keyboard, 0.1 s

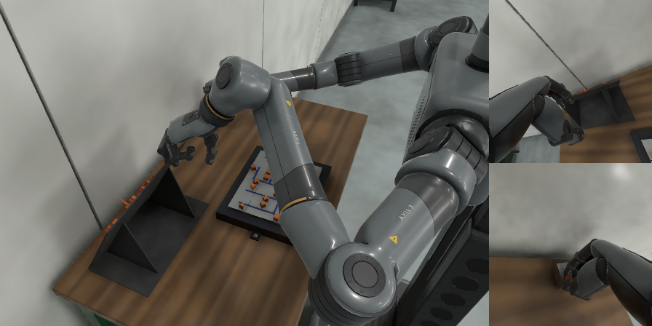R -106 794 1085, 0 100 0, -48 0 88, 5, tips 17 35 123, 25 58 124, 6 56 124, -14 42 56. L -112 543 567, 0 100 0, 100 0 -7, 52, tips 17 -13 124, 27 -81 125, 6 -81 125, -13 -40 66. Base. Camera 836, -1 70 71, 100 1 0

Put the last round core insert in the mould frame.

R> r4 x5
